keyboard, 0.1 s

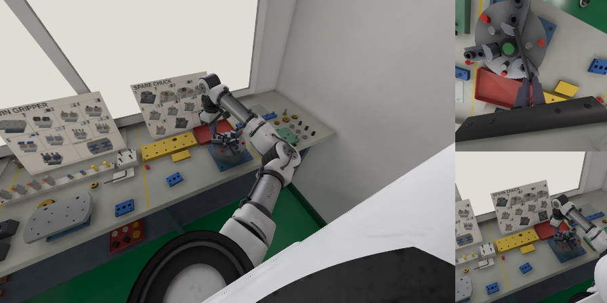R -66 477 547, 0 100 0, -50 0 -87, 7. Base. Head -26 49. Camera 1477, 0 75 66, 100 0 0

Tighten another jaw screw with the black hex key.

> r2 q1 x7
